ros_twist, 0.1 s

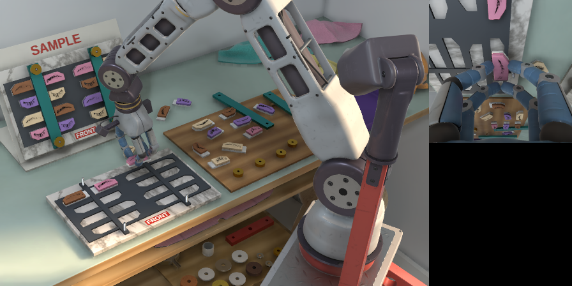R 800 -39 68, -7 -17 -98, 92 -40 0, 19, tips 18 -16 146, 18 19 146, -18 8 143, -18 -8 143. Base. Camera 94 1056 1051, 34 -73 -59, -89 -46 5

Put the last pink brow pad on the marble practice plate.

twist: {linear: {x: -0.007, y: 0.010, z: 0.001}, angular: {x: 0.00, y: 0.00, z: 0.00}}
gripper: {position: 0.005}
thumb: {thumb_x: 0.000, thumb_y: 0.000, thumb_z: 0.000}
index: {index_x: 0.000, index_y: 0.000, index_z: 0.000}
middle: {middle_x: 0.000, middle_y: 0.000, middle_z: 0.000}
ring: {ring_x: 0.000, ring_y: 0.000, ring_z: 0.000}
cmd_vel: {linear: {x: 0.000, y: 0.000}, angular: {z: 0.00}}
